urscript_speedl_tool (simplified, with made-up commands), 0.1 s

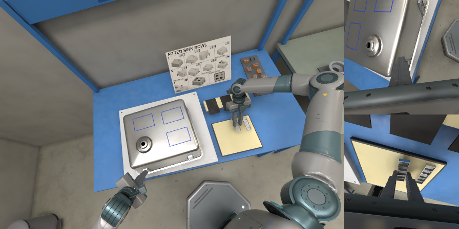R 274 993 340, 6 85 -53, 96 9 27, 25. L -245 812 45, 9 87 49, 59 35 -73, 0. Base. Camera 1018, -12 91 39, 99 13 0

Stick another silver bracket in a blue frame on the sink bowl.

right: speedl(in_tool([0.030, -0.075, -0.065, 0.34, 0.36, -0.88]), a=5)
right: rq_move(255)
left: speedl(in_tool([0.000, 0.000, 0.000, 0.00, 0.00, 0.00]), a=5)
left: rq_move(255)
set_base([0.000, 0.000, 0.00])
